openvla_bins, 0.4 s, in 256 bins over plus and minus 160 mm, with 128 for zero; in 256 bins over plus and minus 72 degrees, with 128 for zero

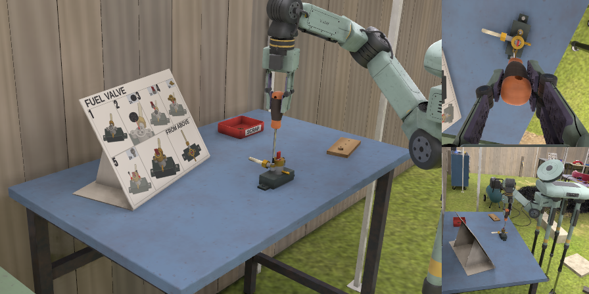R 151 -117 1442, -3 94 35, 90 18 -39, 32. Base. Camera 631, 3 -94 -35

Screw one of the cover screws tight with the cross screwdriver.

128 126 127 128 128 128 0 128 128 128
